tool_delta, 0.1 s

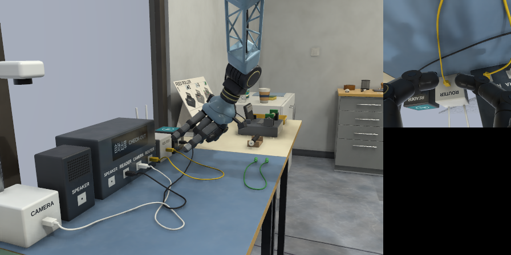R 38 284 1098, -43 86 28, -66 -9 -74, 23, tips 0 -24 158, 30 124 157, 0 22 160, -30 123 159. Camera 382, 0 21 98, 100 1 0

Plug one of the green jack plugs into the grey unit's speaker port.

R517475488509500515501t500500500i500500500m500500500r500503497
